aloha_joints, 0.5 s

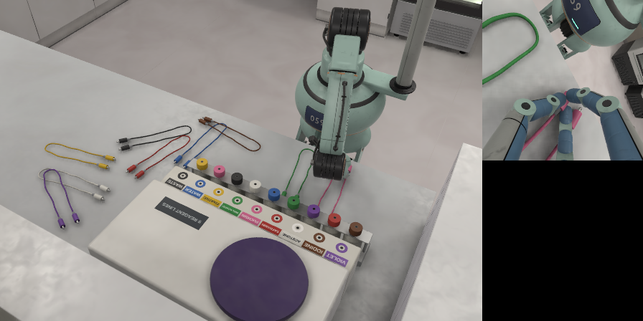R joints -18 47 90 5 85 -108, 331 141 20, -74 -12 -66, -42 85 32, 9, tips 0 -3 145, 12 7 147, -15 14 150. Torso joints 298. Base. Camera 1360 392 1027, -62 -35 -70, -50 86 1
[-0.307, 0.824, 1.566, 0.089, 1.484, -1.892, 0.06, 0.000, -0.003, 0.145, 0.012, 0.007, 0.147, -0.015, 0.014, 0.150, 0.298, 0.000, 0.000, 0.000]

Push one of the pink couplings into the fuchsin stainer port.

[-0.308, 0.825, 1.566, 0.089, 1.483, -1.892, 0.05, 0.000, 0.009, 0.136, 0.012, 0.007, 0.147, -0.011, 0.005, 0.147, 0.298, 0.000, 0.000, 0.000]
